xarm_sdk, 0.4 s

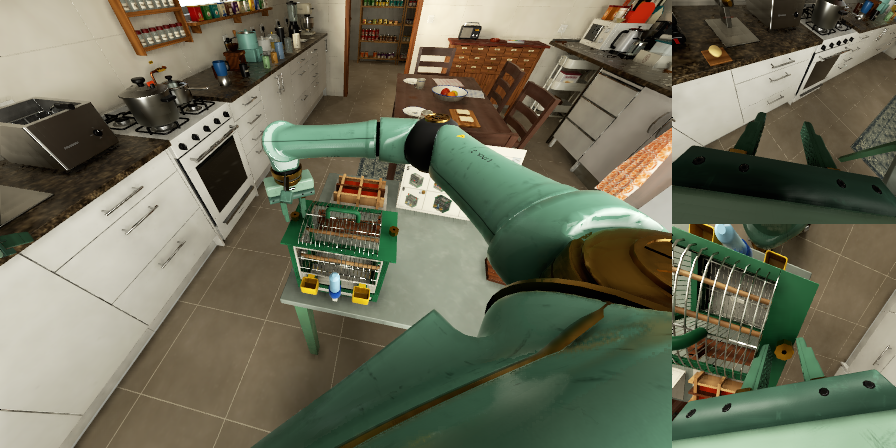R 530 -182 260, 0 0 -100, 21 98 0, 34. L 627 331 375, 82 0 -57, 0 -100 1, 50. Base. Head -33 47. Camera 103 -43 694, 57 -36 -74, -54 -84 0
right.set_servo_cartesian([529.9, -181.9, 259.6, 180.0, -0.1, 168.0])
right.set_gripper_position(265)
left.set_servo_cartesian([627.4, 330.8, 375.4, 179.3, -55.4, 0.9])
left.set_gripper_position(384)
base.move(0.0, 0.0, 0.0)
head.move(-32.5, 47.4)

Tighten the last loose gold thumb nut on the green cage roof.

right.set_servo_cartesian([529.5, -182.2, 258.4, 179.8, 0.0, 216.1])
left.set_servo_cartesian([627.7, 330.9, 375.3, 179.3, -55.4, 0.9])
base.move(0.2, 0.1, 0.0)
